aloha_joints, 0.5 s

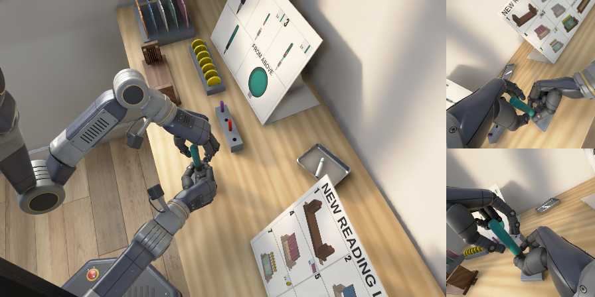R joints -32 17 -28 58 31 2 55, 402 273 849, -7 94 -34, 100 8 0, 0, tips 16 36 124, 16 57 125, 6 45 62, -10 43 56, -22 42 51. L joints 99 -4 -72 115 21 -85 -38, 408 270 906, 1 -1 -100, -97 24 -2, 29, tips 15 -25 125, 24 -69 125, 6 -68 125, -10 -40 65, -22 -39 60. Torso joints 650. Base. Camera 484 -205 1666, -1 54 -84, 100 -7 -6
[1.730, -0.068, -1.254, 2.016, 0.362, -1.484, -0.668, 0.30, 0.015, -0.025, 0.125, 0.024, -0.069, 0.125, 0.006, -0.068, 0.125, -0.010, -0.040, 0.065, -0.022, -0.039, 0.060, -0.560, 0.291, -0.484, 1.004, 0.549, 0.032, 0.951, 0.00, 0.016, 0.036, 0.124, 0.016, 0.057, 0.125, 0.006, 0.045, 0.062, -0.010, 0.043, 0.056, -0.022, 0.042, 0.051, 0.650, 0.000, 0.000, 0.000]

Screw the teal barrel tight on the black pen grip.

[1.579, -0.481, -1.252, 2.062, -0.547, -1.227, 0.117, 0.29, 0.015, -0.025, 0.125, 0.024, -0.069, 0.125, 0.006, -0.068, 0.125, -0.010, -0.040, 0.066, -0.021, -0.040, 0.060, -0.536, 0.284, -0.503, 1.012, 0.547, 0.029, 0.956, 0.00, 0.019, 0.064, 0.111, 0.022, 0.027, 0.108, 0.006, 0.045, 0.062, -0.010, 0.043, 0.055, -0.022, 0.042, 0.051, 0.650, 0.000, 0.000, 0.000]
